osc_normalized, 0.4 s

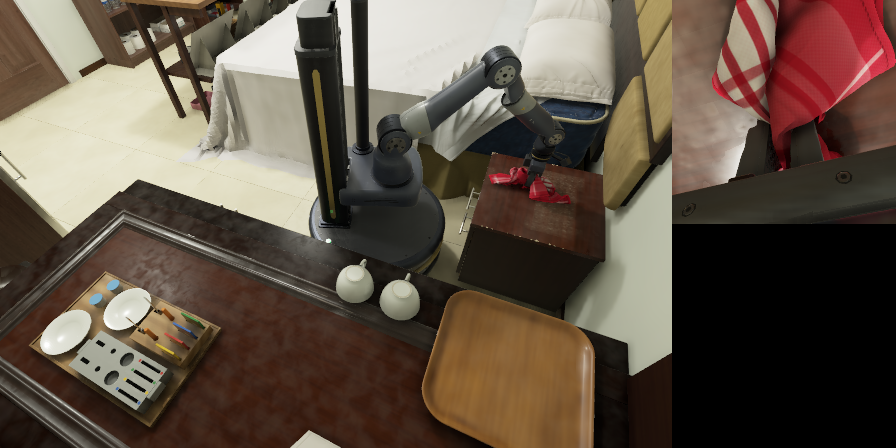R 589 59 17, 0 0 -100, -33 -95 0, 11. Base. Camera 33 -1028 996, -13 64 -75, 99 11 -8

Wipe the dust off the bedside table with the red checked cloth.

[0.245, 0.518, 0.003, 0.000, 0.000, 0.000, 0.89, 0.000, 0.000, 0.000]
